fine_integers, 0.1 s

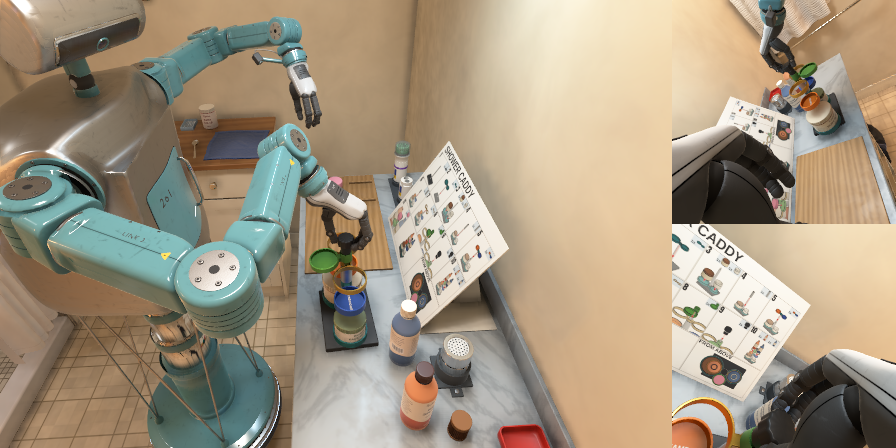R 483 -122 261, -1 0 -100, 95 -32 -1, 28, tips 14 24 124, 22 68 126, 3 66 125. L 402 299 322, 0 0 -100, -50 87 1, 37, tips 15 -21 125, 21 -73 126, 4 -73 126. Base. Camera 448 -691 787, 2 76 -65, 100 -5 -3
48323,-12191,26143,-25477,-18207,93,2819,1356,2370,12435,2165,6765,12572,338,6613,12517,40241,29906,32159,8105,-30328,-89,3721,1508,-2061,12461,2100,-7282,12613,368,-7284,12570,0,0,0

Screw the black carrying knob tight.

48314,-12182,26166,-22103,-22237,153,3010,1463,2274,12434,2113,6946,12569,340,6790,12510,40212,29905,32125,8103,-30325,-80,3731,1525,-2016,12462,2097,-7287,12610,371,-7290,12567,-4,12,2
